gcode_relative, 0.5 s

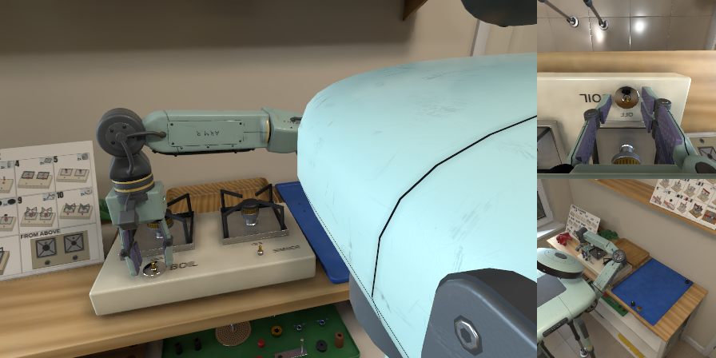R 490 397 96, 0 0 -100, -5 100 0, 47. Base. Camera 6 233 443, 91 -13 -39, -15 -99 -4

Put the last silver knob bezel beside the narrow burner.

G91 G1 X0.8 Y-28.5 Z32.7
